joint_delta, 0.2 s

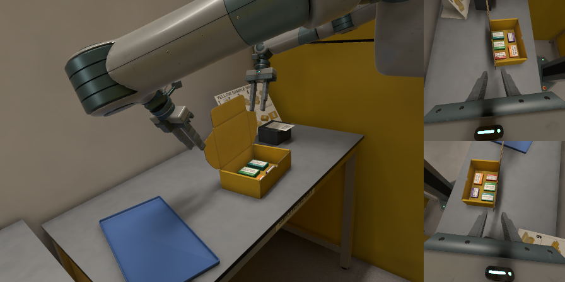R joints 73 28 -91 52 116 -76 -85, 704 -177 206, -21 48 -85, 97 23 -11, 41. L joints 64 51 -83 92 100 -57 -44, 611 223 205, 2 -53 -85, -97 -23 11, 40. Torso joints 925. Base. Camera -135 725 584, 74 -56 -38, -64 -76 -12

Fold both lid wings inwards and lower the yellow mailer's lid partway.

R479490493505493534501489 L482474491486475524510490 B500500500
